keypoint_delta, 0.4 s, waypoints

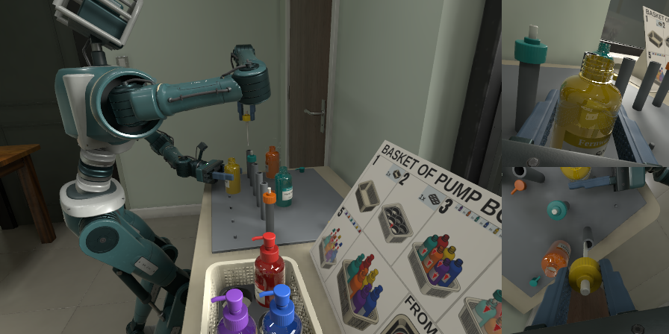R -21 175 1017, 0 100 0, -93 0 36, 31. L -70 346 902, 91 0 -41, -41 0 -91, 54. Base. Camera 1241, -1 34 94, 100 4 0

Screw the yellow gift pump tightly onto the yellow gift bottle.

R446495388497499519502499477 L500500500504500509496500491
